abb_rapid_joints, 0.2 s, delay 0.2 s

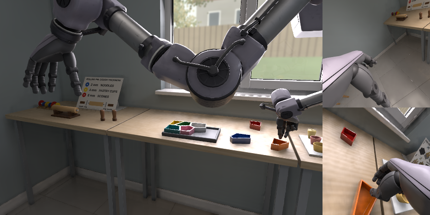R joints -49 -7 111 -40 -79 122, 50 -346 57, 0 0 -100, -39 -92 0, 19, tips 15 30 124, 22 64 125, 5 64 125, -11 40 66, -27 38 60. L joints 30 27 96 27 -89 3, 593 425 352, 0 0 -100, -100 0 0, 96, tips 15 12 123, 26 -105 124, 5 -106 125, -16 -106 122, -40 -102 103. Torso joints 677. Base. Camera 119 773 429, 46 -86 -23, -88 -47 -1
T_ROB_R: MoveAbsJ [-48.8,-6.8,111.0,-40.2,-78.8,122.2], vmax, fine, tool0;
T_ROB_R: g_MoveTo 18.9;
T_ROB_R: Set_thumb [14.9,29.9,124.2];
T_ROB_R: Set_index [22.0,63.9,125.2];
T_ROB_R: Set_middle [5.0,63.6,125.0];
T_ROB_R: Set_ring [-11.3,40.3,66.0];
T_ROB_R: Set_little [-27.1,37.8,59.6];
T_ROB_L: MoveAbsJ [29.7,27.0,96.5,26.8,-88.5,2.9], vmax, fine, tool0;
T_ROB_L: g_MoveTo 96.0;
T_ROB_L: Set_thumb [15.0,12.0,123.1];
T_ROB_L: Set_index [25.9,-105.4,124.4];
T_ROB_L: Set_middle [5.0,-106.2,125.3];
T_ROB_L: Set_ring [-16.1,-106.3,121.7];
T_ROB_L: Set_little [-39.7,-102.0,103.2];
Set_torso [676.7];
Set_base [0.0,0.0,0.0];

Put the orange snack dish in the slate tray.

T_ROB_R: MoveAbsJ [-48.4,-6.7,109.6,-40.3,-78.2,122.8], vmax, fine, tool0;
T_ROB_R: g_MoveTo 18.6;
T_ROB_R: Set_thumb [15.0,29.7,124.2];
T_ROB_R: Set_index [21.9,64.0,125.2];
T_ROB_R: Set_middle [5.0,63.0,124.8];
T_ROB_R: Set_ring [-11.3,40.3,66.1];
T_ROB_R: Set_little [-27.4,38.0,59.3];
